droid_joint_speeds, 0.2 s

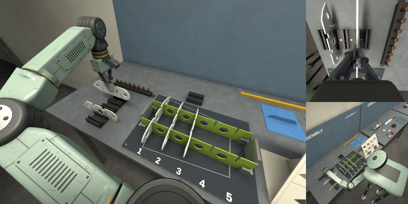R joints -84 107 75 82 74 106 99, 640 352 121, 0 0 -100, 98 -21 0, 4. Torso joints 574. Base. Head 15 43. Camera 236 22 458, 70 19 -69, 26 -97 0

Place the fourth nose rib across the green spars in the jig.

[-0.03, 0.10, -0.21, 0.27, -0.18, 0.12, 0.06, 1.00, -0.001, 0.000, 0.000, 0.00, 0.00, 0.00]
